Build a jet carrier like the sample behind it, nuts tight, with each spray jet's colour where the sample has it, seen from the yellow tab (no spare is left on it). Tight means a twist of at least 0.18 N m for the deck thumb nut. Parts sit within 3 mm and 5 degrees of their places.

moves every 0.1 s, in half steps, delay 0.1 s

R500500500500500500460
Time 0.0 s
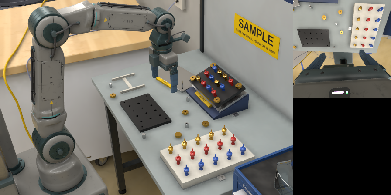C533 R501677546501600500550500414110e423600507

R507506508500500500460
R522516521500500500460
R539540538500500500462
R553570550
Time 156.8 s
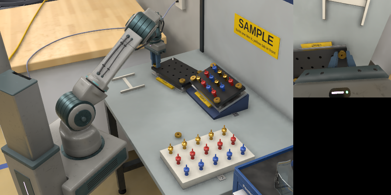C533 R491729674500600500444500583025e481642591

R500500500499622498500
R500500500499622498500
R500500500499622498500
R500500500500622500500
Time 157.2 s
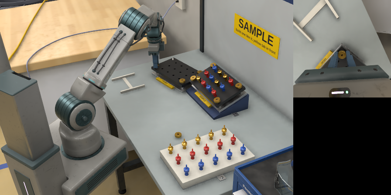C533 R491729674500600500514500599025e475638594

R500500500500622500500
R500500500499622498500e475490512
R501500502499622498500
R501500502500622500500
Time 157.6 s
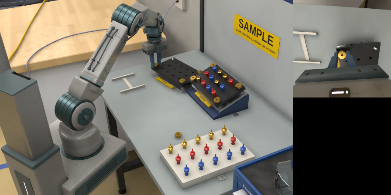C533 R491730674500600500590500543025e469635596

R501500502500622500500
R501500502499622498500
R501500502499622498500
R501500502499622498500
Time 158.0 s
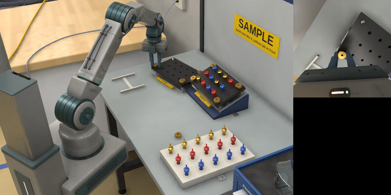C533 R491730674500600500591500458025e463633599

R503500501499622498500
R503500501499620498500
R503500501499620498500
R502500499499622498500
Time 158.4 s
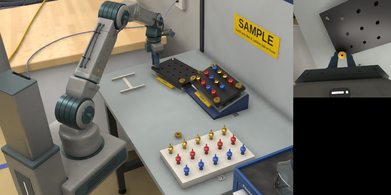C533 R492730674499600500526500403025e456633603

R502500499499622498500
R502500499499622498500
R502500499500622500500
R502500499498622501500
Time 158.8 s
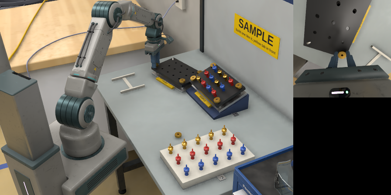C533 R492730674500600500442500418025e450633606

R502500499498622501500
R502500499497622499500
R500500500498614501500
R499500498500572500500
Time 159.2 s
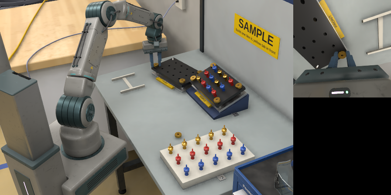C533 R492730674500600500400500492025e444634610

R499500498500528500500
hold
hold
R501500497500450500510
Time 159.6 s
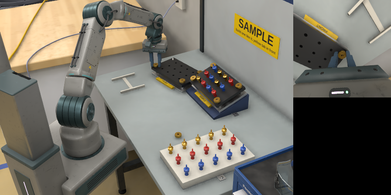C533 R492730674500600501403500525025e442634611

R501500497500402500507e530492484
R502498499500380500500
R501498502500378500500
R498500501500378500500
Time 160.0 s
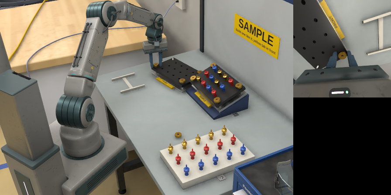C533 R492730673500600500404500470032e446633608

R500500500502378499500
R500500500500380500500
R500500500500380500500
R500500500501378502500
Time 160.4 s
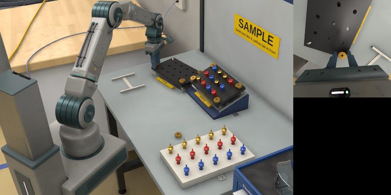C533 R492730674500600500462500408032e452632605

R499498498501378502500
R500500500500378500500
R500500500500378500500
R500500500500380500500e536506481
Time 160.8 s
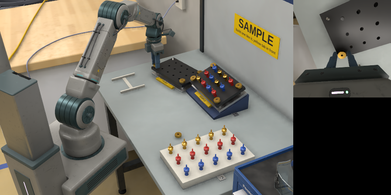C533 R492730674500600500547500412032e457632602

R500500500500380500500
R500500500500378500500
R500500500500378500500
R500500500500378500500
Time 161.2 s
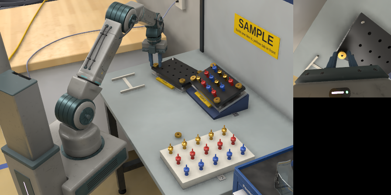C533 R492730674500600500598500479032e464634598

R500500500500380500500
R500500500498380501500
R500500500498378501500
R500500500501378502500
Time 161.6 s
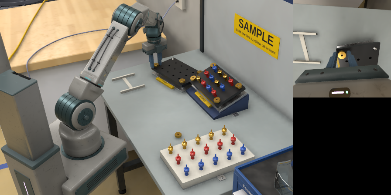C533 R491730674500600500579500561032e470636596

R500502500501378502500
R502500499500380500500
R500500500500380500500e533522486
R500500500500378500500
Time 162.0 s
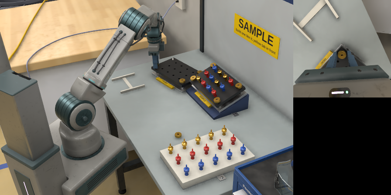C533 R491730674500600500514500599032e476639593

R500500500501394502468
R498500501500476500500
R500500500500564500500
R500500500500612500500
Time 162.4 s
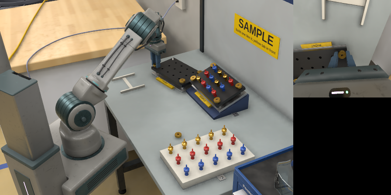C533 R491730674500600500445500584024e481642591

R500500500500622500500
R500500500500622500500
R500500500499622498500
R500500500499622498500
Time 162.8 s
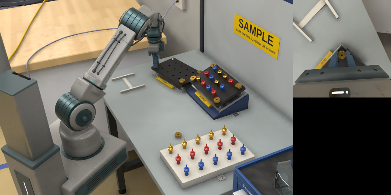C533 R492730674500600500525500597024e475638594

R500500500499622498500
R500500500500622500500e475490512
R501500502500622500500
R501500502500622500500
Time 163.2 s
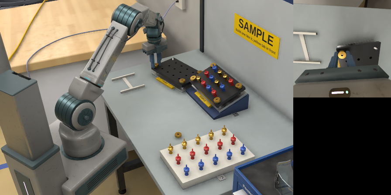C533 R492730674500600500591500542024e469635596

R501500502499622498500
R501500502499622498500
R501500502499622498500
R501500502499622498500
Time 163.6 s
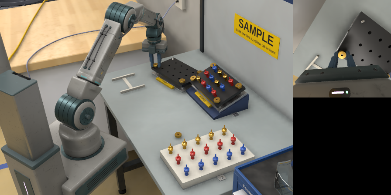C533 R491730674500600500590500457024e462633600

R503500501499620498500
R503500501499620498500
R503500501499622498500
R503500501499622498500
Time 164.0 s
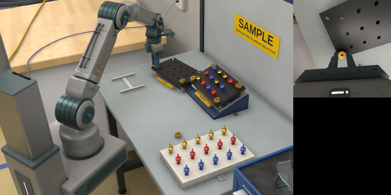C533 R491730674500600500526500403024e456633603

R502500499499622498500
R502500499499622498500
R502500499500622500500e477502513
R502500499498622501500
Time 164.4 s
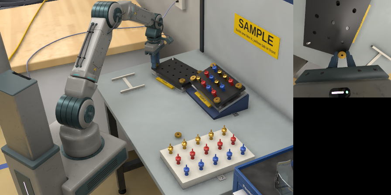C533 R492730674500600500442500419024e450633606

R502500499498622501500
R501500497497622499500
R501500497497614499500
R501500497498572501500
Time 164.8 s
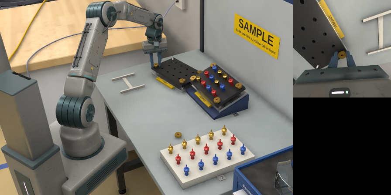C533 R492730674500600500400500493024e444634609

R499500498500528500500
hold
hold
R499500498500450500510
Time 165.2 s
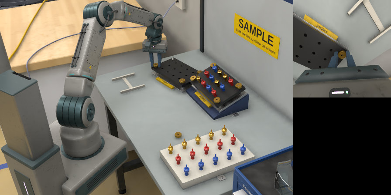C533 R492730674500600500403500525024e442634611

R501500497500402500508
R501500497500378500500
R500500500500378500500
R499498503500378500500
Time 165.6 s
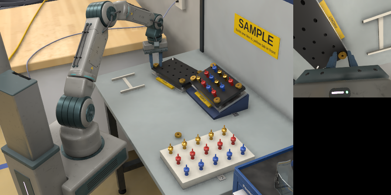C533 R492730673500600500404500471032e446634609

R500498500500378500500
R500500500501378502500
R500500500501380502500
R500500500500380500500e536498481
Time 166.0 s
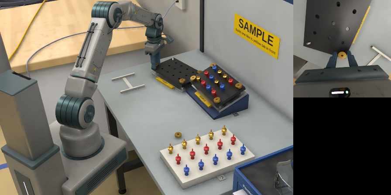C533 R492730674500600500461500408032e451633605

R500500500502378499500
R502500499501378502500
R500500500500378500500
R500500500500378500500
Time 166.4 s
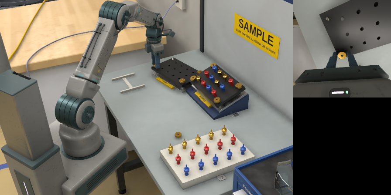C533 R492730674500600500536500407032e458633602

R499500498500378500500
R500500500500380500500
R498500501500380500500
R500500500500378500500
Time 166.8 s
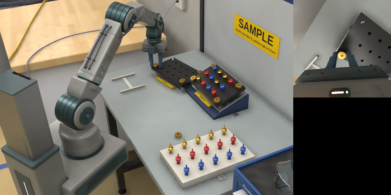C533 R492730674500600500598500479032e464634599

R502502499498378501500
R500502500498378501500
R500500500501378502500
R500498500501378502500e536516483
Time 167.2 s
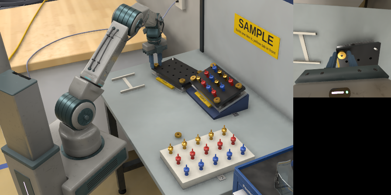C533 R492730674500600500579500562032e470636596

R500500500500380500500
R500500500500380500500
R500502500500378500500
R500500500500378500500
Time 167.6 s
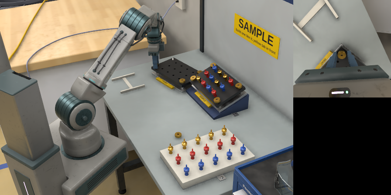C533 R491730674500600500514500599032e477639593

R500500500501394502468
R500500500500476500500
R500500500500564500500
R500500500500612500500e478486509
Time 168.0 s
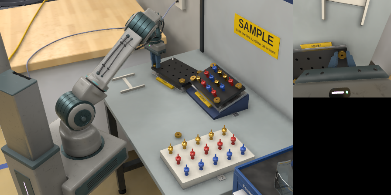C533 R491730674500600500445500584025e481642591

R500500500500622500500
R500500500499624498500
R500500500499624498500
R500500500500622500500
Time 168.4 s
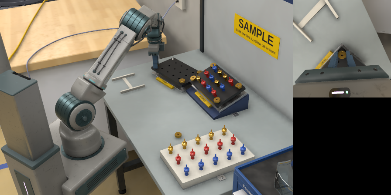C533 R491730674500600500525500597025e475638594

R500500500500622500500
R500500500499622498500
R500500500499622498500
R500500500499620498500
